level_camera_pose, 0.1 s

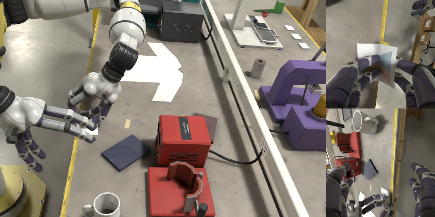R -243 841 751, 64 77 5, -76 64 -6, 202, tips 29 -117 235, 29 117 235, -29 117 235, -29 -117 235. L -236 933 1005, -48 87 -12, -85 -50 -16, 21, tips 29 33 234, 29 -13 235, -29 -13 234, -29 33 235. Camera 1842, 8 64 76, 99 -12 0
R439710438564577505424564494202t500500500i500500500m500500500r500500500 L441733501452587488415450484021t500500500i500500500m500500500r500500500

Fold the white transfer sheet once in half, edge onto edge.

hold
